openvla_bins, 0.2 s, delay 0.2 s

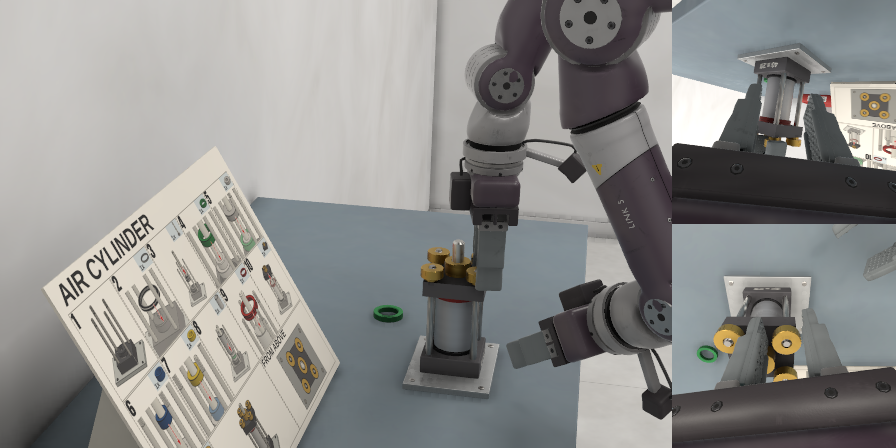R 171 54 1270, -1 94 34, -3 34 -94, 35. L 218 133 1207, -44 29 85, -85 18 -50, 42. Base. Camera 633, 1 -94 -35

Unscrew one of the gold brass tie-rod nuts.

126 129 125 127 214 160 94 128 128 128 128 128 128 113 128 128 128
